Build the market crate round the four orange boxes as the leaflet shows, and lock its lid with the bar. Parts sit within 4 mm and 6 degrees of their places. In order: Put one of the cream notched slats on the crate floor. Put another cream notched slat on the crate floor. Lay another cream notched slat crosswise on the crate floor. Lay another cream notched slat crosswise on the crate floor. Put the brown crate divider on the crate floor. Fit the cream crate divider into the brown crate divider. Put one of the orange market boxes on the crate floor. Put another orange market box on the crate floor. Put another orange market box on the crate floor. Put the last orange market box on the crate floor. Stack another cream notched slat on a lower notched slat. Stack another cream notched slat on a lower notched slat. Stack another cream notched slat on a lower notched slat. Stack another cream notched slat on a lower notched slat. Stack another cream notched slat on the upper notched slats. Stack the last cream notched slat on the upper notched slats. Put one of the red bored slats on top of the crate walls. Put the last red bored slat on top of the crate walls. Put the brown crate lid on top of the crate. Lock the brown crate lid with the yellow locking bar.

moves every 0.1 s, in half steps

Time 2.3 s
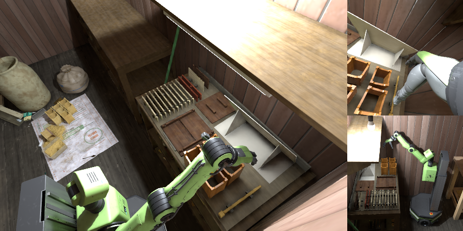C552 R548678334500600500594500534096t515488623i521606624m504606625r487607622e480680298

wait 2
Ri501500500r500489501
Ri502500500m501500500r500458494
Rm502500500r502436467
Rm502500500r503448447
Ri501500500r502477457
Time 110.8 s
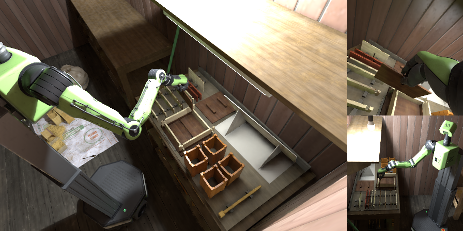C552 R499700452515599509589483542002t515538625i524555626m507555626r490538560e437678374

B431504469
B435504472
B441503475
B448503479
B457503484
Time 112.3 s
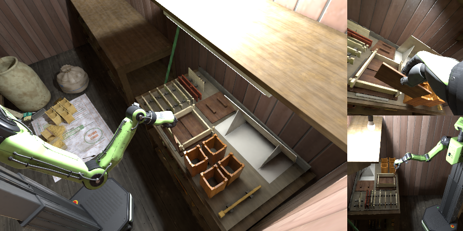C552 R483700395516599507594483530002t515538625i524555626m507555626r490538560e411678326

R501500502
hold
hold
R499500498 B500500500
R500508500e500508500
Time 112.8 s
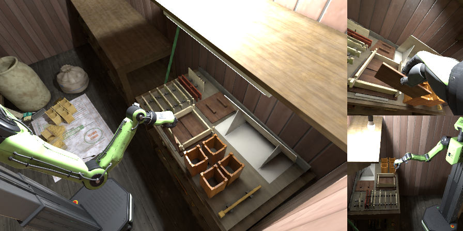C552 R483700395516599506594483530002t515538625i524555626m507555626r490538560e411678326

R498518501e500518500
R498520501e500522500
hold
hold
hold
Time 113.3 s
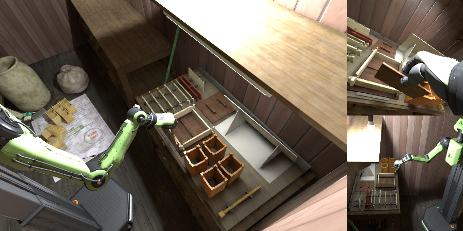C552 R483703395516599507594483530002t515538625i524555626m507555626r490538560e411681326

hold
hold
R515498521497496502500
R531498542494492502500
R545498561494490502500
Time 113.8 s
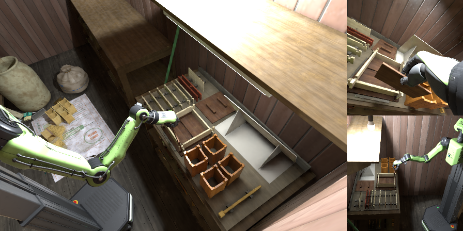C552 R486703399515599505593484533002t515538625i524555626m507555626r490538560e413680332

R549502568492488503500
R552500571495486504500
R549502568496486501500
R545504559497488500500
R536508550497490500500
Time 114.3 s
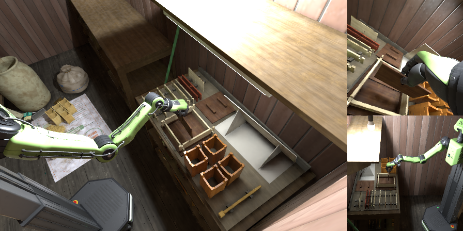C552 R498704416512599502589489544002t515538625i524555626m507555626r490538560e420671353

R527512537499492498500
R519516526499494498500
R508512511
R502502503
hold
